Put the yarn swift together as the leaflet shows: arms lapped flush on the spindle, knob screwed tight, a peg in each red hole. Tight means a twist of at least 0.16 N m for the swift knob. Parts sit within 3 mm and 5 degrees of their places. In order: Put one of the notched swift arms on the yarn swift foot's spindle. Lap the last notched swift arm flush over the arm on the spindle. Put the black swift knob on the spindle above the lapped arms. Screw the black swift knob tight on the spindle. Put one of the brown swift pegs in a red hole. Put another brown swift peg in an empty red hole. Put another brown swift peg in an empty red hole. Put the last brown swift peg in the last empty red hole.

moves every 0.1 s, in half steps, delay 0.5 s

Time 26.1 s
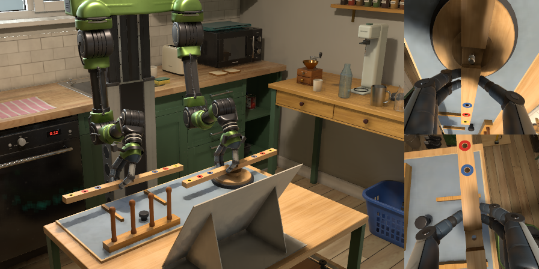C519 R427683643462587468435500576023t500480644i512520646m488520647e395670742 L523688689482598488565502424024t500518645i512477645m488477646e492666784

R506486506498494488500 L500496502t500493498i500507498m500506499
R510478510496490478500 L502488504t500501500i500499500m500499500
R512470514493486470500 L504474506t500502500i500498500m500498500
R516464516491482464500 L508452508t500503500i500497500m500497500
R516462516489482462500 L512434512498498502500t500503500i500496500m500496500
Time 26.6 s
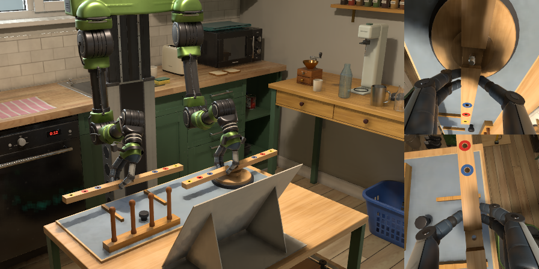C519 R427683643462587468435500576023t500480644i512520646m488520647e395670742 L523689689482598488565502424024t500518645i512477645m488477646e492666785

R518460516489480460500 L508428512494490516500t500515500i500488501m500489500
R518462514489480458500 L502432510487482532500i500491501m500492500
R518462514489480458500 L488446506479472554500i500495501
R518464514489480458500 L476460504471462573500
